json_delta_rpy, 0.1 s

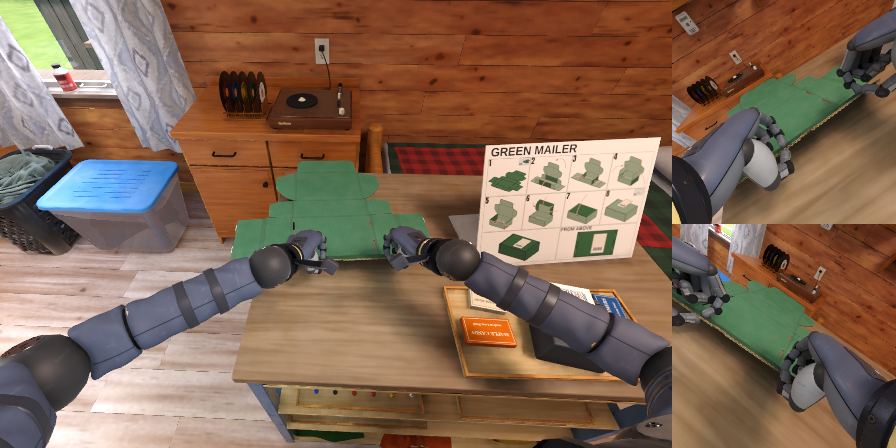R 542 -239 46, 22 22 -95, 97 1 23, 0, tips 17 42 105, 19 53 109, 6 43 74, -10 40 66, -21 39 60. L 569 -81 45, 12 -29 -95, -90 36 -23, 0, tips 18 -35 108, 20 -53 107, 7 -45 63, -10 -42 56, -22 -42 51. Base. Head -12 46. Camera 128 -19 633, 68 -15 -72, -22 -98 0

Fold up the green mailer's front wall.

{"right": {"position": {"x": -4.8, "y": 11.0, "z": 0.0}, "rotation": {"roll": 0.0, "pitch": -0.3, "yaw": 0.7}, "thumb": {"thumb_x": 0.9, "thumb_y": 6.5, "thumb_z": -3.7}, "index": {"index_x": 0.9, "index_y": -5.7, "index_z": -3.8}, "middle": {"middle_x": 0.0, "middle_y": 0.0, "middle_z": -2.0}, "ring": {"ring_x": 0.0, "ring_y": 0.0, "ring_z": -2.0}, "little": {"little_x": 0.0, "little_y": 0.0, "little_z": -1.0}}, "left": {"position": {"x": -7.0, "y": 11.3, "z": 0.4}, "rotation": {"roll": 0.0, "pitch": 0.0, "yaw": 0.5}}}
